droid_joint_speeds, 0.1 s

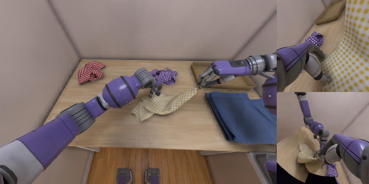R joints 40 47 10 102 106 -97 -58, 415 -268 1002, 6 37 -93, 16 91 37, 0, tips 15 43 123, 25 52 126, 7 52 124, -10 43 55. L joints 66 9 -60 86 28 -65 19, 510 -104 819, 0 0 -100, -74 67 0, 70, tips 14 -5 125, 24 -89 126, 6 -89 125, -10 -40 66. Torso joints 444. Base. Head 0 54. Camera 154 0 1318, 58 0 -81, 0 -100 0

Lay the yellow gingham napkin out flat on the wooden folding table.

[0.01, 0.00, -0.01, -0.01, 0.00, 0.00, 0.00, 1.00, 0.000, 0.000, 0.000, 0.000, 0.000, 0.000, 0.000, 0.000, 0.000, 0.000, 0.000, 0.000, -0.02, 0.02, 0.00, -0.02, 0.01, 0.04, -0.02, 0.27, 0.000, 0.000, 0.000, 0.000, 0.000, 0.000, 0.000, 0.000, 0.000, 0.000, 0.000, 0.000, 0.000, 0.000, 0.000, 0.00, 0.00, 0.00]
